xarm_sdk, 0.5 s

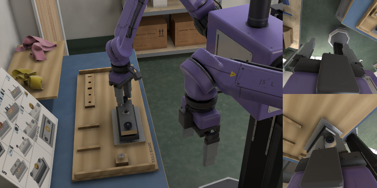R 438 -223 93, 0 0 -100, -83 -57 0, 38. L 401 286 269, 0 0 -100, 0 -100 0, 94. Base. Camera 707 806 837, -26 -78 -57, -94 35 -5
right.set_servo_cartesian([438.4, -222.8, 93.1, -179.9, -0.1, -55.6])
right.set_gripper_position(343)
left.set_servo_cartesian([401.2, 286.0, 269.0, 180.0, 0.0, 0.0])
left.set_gripper_position(850)
base.move(0.0, 0.0, 0.0)

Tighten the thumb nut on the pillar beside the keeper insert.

right.set_servo_cartesian([438.4, -222.7, 93.3, -179.8, 0.0, 9.8])
left.set_servo_cartesian([401.1, 286.4, 269.0, 180.0, 0.0, 0.0])
base.move(0.2, 0.0, 0.0)
